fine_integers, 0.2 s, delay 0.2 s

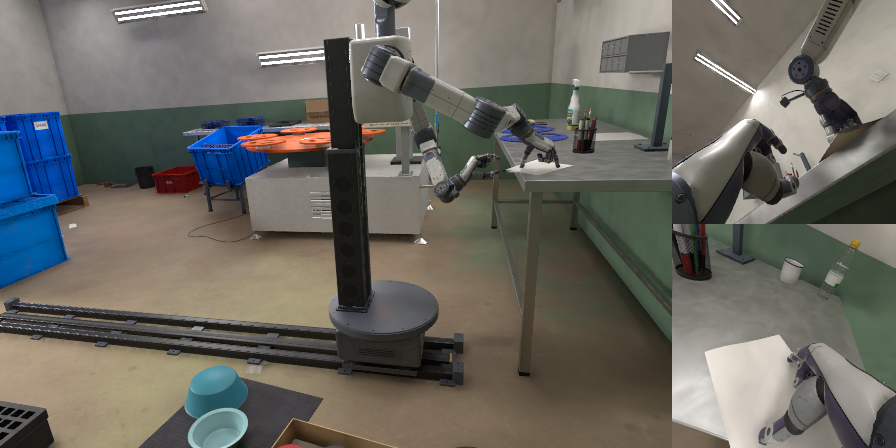R 583 102 811, 2 27 -96, 100 -8 0, 73, tips 15 -12 122, 15 107 123, 6 44 74, -10 40 67, -21 39 60. L 439 169 802, 99 15 0, 0 0 -100, 23, tips 15 -20 124, 15 -73 125, 6 -44 74, -10 -40 66, -22 -39 59. Base. Camera 302 -1618 1146, -27 91 -30, 96 26 -7
58292,10221,81080,-21574,-19944,-3012,7250,1518,-1232,12214,1490,10676,12300,577,4360,7443,-1005,3996,6658,-2147,3869,6014,43888,16934,80190,-12725,10939,-10938,2311,1481,-2024,12409,1506,-7318,12529,641,-4351,7437,-1007,-4026,6579,-2163,-3942,5909,0,0,0

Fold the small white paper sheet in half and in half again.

57584,12128,80564,-17635,-22789,-2555,5690,1411,-973,12262,1573,9921,12532,620,4417,7521,-1046,3995,6581,-2156,3887,5966,43938,16939,80140,-12738,10944,-10937,2270,1501,-2009,12400,1454,-7274,12524,631,-4353,7374,-1009,-4031,6558,-2136,-3962,5838,-8,1,0
